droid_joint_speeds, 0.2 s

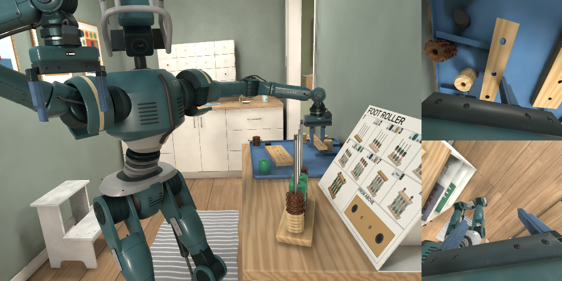R joints 17 119 19 123 -45 102 -141, 259 -326 345, 0 0 -100, 0 -100 0, 110. L joints 75 87 -85 65 -87 80 -76, 353 668 58, 0 0 -100, -81 -59 0, 33. Torso joints 407. Base. Camera 841 -560 408, -66 71 -25, 74 67 -7

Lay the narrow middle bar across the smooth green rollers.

[0.00, 0.00, 0.00, 0.00, 0.00, 0.00, 0.00, 0.00, 0.27, 0.14, 0.31, 0.30, -0.22, 0.54, 0.18, 1.00, 0.000, 0.000, 0.000, 0.00]
